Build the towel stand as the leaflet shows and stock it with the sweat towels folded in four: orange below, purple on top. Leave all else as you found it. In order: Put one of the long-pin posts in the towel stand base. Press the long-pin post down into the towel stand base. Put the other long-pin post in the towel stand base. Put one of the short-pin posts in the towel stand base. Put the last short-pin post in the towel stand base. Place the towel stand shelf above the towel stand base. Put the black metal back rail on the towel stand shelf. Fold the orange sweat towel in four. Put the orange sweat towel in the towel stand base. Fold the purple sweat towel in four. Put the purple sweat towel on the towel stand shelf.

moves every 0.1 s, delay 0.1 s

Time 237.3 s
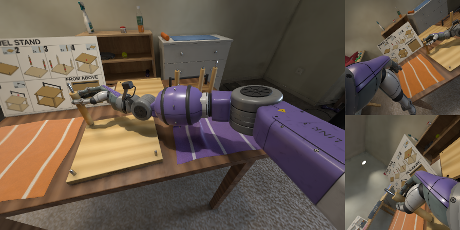C540 R421555338407500463463500593017t515529624i521561625m504561625r487562621e543544308 L383515258499600500520500402096t515512623i521394624m504394625r487393622e374529198 E488540

R500497500t502520494i499489497m501493498
R500494500t502521493i499489496
R500492500i499488496m501492497r501498499
R500492499r501497499
R500492500e501492501
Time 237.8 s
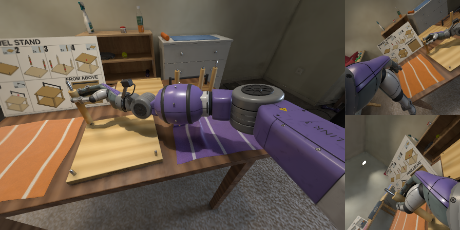C540 R421553338407500463463500593016t515529624i521561625m504561625r488562621e543542308 L383515258499600500520500402096t515512623i521394624m504394625r487393622e374529198 E488540

R500493500e501492501
R500494500e500495501
R500496500e500497500
R500497501e500498500
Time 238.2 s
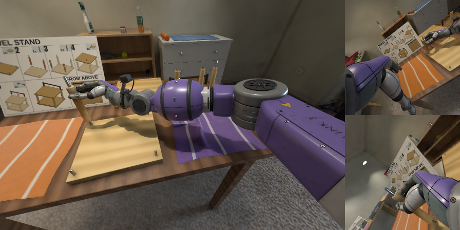C540 R421550337407500463463500593016t516529624i520561625m504561625r488561621e543540308 L383514258500600500520500402096t515512623i521394624m504394625r487393622e374529198 E488540

hold
hold
hold
R500499499503500501500
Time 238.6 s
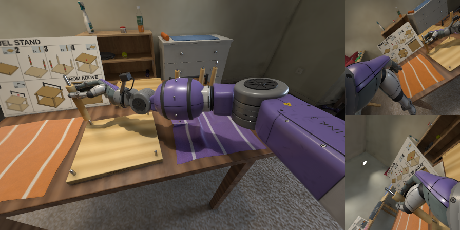C540 R421550338407500463463500593016t516529624i520561625m504561625r488561621e543540308 L383515258500600500520500402096t515512623i521394624m504394625r487393622e374529198 E488540

R500499499505500501500
R499501499
R499502499
R500503500
